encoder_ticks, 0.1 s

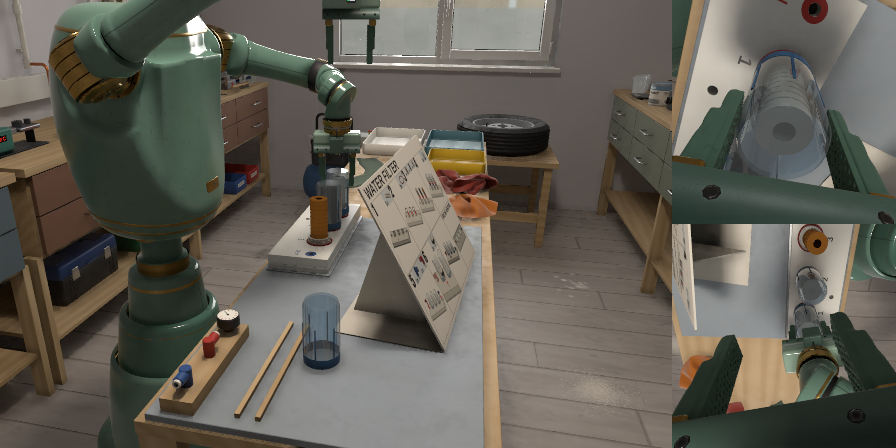R joints 128 2 -99 68 -97 118 100, 461 24 443, 0 0 -100, -97 -26 0, 67. L joints 75 43 -84 116 109 -109 -152, 401 165 141, 0 0 -100, 98 19 0, 58. Torso joints 380. Base. Camera 707 -1131 539, -22 91 -36, 97 23 0
3504,2070,922,2818,949,3391,3185,67,2904,2534,1097,3370,3285,807,323,58,380,0,0,2048

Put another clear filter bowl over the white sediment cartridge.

3504,2071,922,2819,949,3391,3185,67,2905,2534,1097,3370,3286,806,324,73,380,0,0,2048
